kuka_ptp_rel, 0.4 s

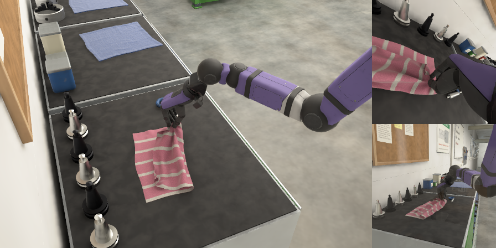R joints 43 19 82 -36 -62 11, 491 -301 1018, 0 0 -100, 96 -27 0, 0, tips 18 44 121, 21 60 122, 2 48 123, -12 48 120, -28 51 106. Torso joints 497. Base. Camera 478 558 1738, -3 -77 -64, -100 4 -1

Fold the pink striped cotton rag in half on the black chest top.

PTP_REL {A1 1.35, A2 -0.61, A3 0.22, A4 -1.27, A5 0.47, A6 -0.07}
SET_little({little_x -0.1, little_y -1.1, little_z -0.2})
